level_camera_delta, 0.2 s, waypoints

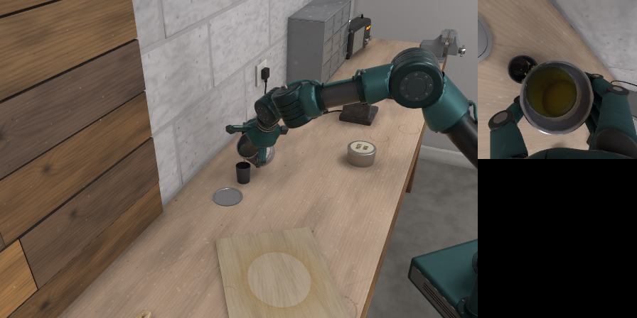R 33 708 1200, -16 83 54, -7 -56 83, 79, tips 0 -51 144, 35 40 146, 12 47 146, -12 47 146, -35 40 146. Camera 799, -2 53 85, 100 3 0

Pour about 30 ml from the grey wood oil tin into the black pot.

R500499500500500500486t500533495i500487498m500485499r500485499l500486498
